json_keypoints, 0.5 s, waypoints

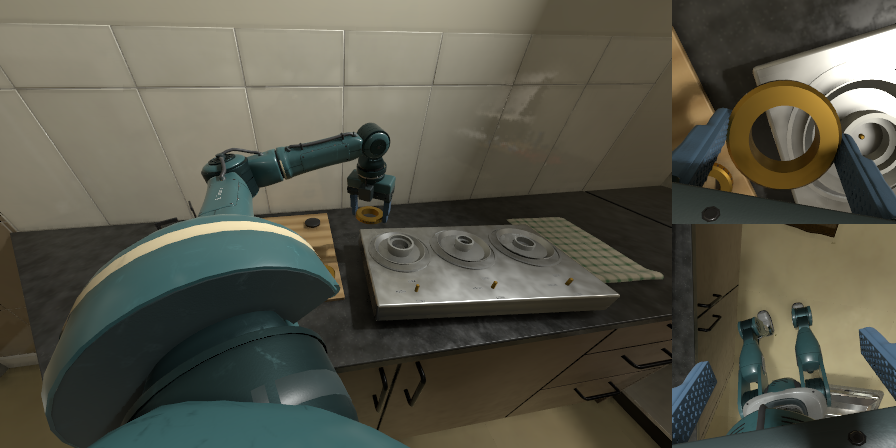R 403 -107 480, 0 0 -100, 0 -100 0, 110. L 420 493 164, 14 10 -98, 56 -83 0, 78. Base. Head 60 34. Camera 73 77 494, 41 72 -56, 87 -50 0
{"right": {"points": [402.6, -106.8, 599.6, 402.8, -41.8, 479.6, 402.7, -171.8, 479.6]}, "left": {"points": [403.0, 481.2, 282.0, 447.4, 452.4, 163.8, 393.1, 533.5, 163.9]}, "base": [0.0, 0.0, 0.000], "head": [1.051, 0.599]}

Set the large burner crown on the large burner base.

{"right": {"points": [402.6, -107.4, 599.2, 402.8, -42.4, 479.2, 402.6, -172.4, 479.2]}, "left": {"points": [441.9, 411.6, 264.6, 481.3, 382.3, 146.7, 439.3, 459.2, 146.1]}, "base": [0.0, 0.0, -0.001]}
